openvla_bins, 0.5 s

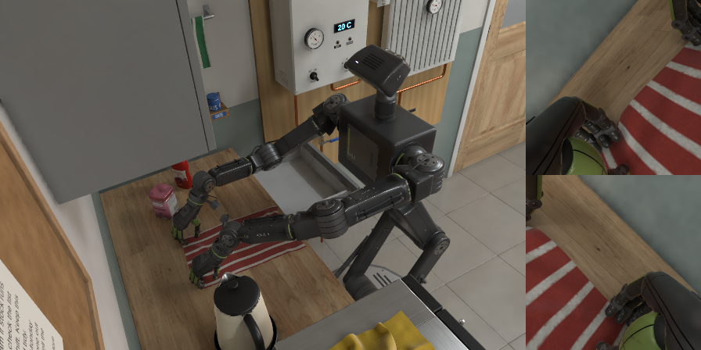R -261 228 1479, 9 78 61, -81 42 -41, 30, tips 15 24 124, 21 69 126, 4 69 125, -12 70 121, -27 72 109. L -178 334 1336, 9 78 62, 99 -15 5, 27, tips 15 -27 124, 21 -69 125, 4 -69 125, -12 -67 122, -28 -68 109. Base. Camera 2002, -9 -78 -62

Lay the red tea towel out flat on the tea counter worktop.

123 130 126 128 128 128 83 129 128 129 129 129 128 128 129 128 128 128 128 128 128 128 127 129 127 128 128 128 83 127 135 129 128 123 129 128 126 128 127 124 128 128 124 128 128 128 128
